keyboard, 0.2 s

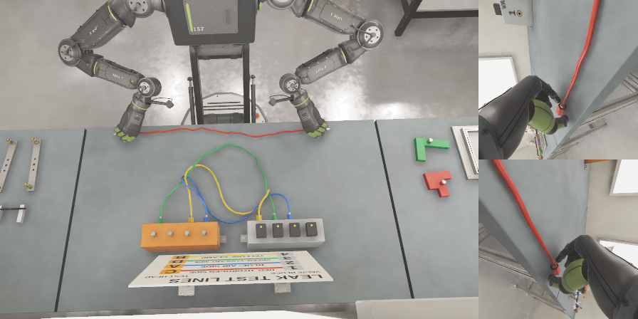R -438 1126 587, -71 70 4, 1 7 -100, 16, tips 16 25 124, 15 69 125, 6 43 74, -10 40 66, -21 39 60. L 297 1126 604, 70 71 8, -3 -8 100, 17, tips 15 -24 124, 15 -68 125, 6 -44 74, -10 -40 66, -21 -39 60. Base. Camera 1140, -1 92 39, 100 1 0

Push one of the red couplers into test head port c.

L> f1 index 0 0 1
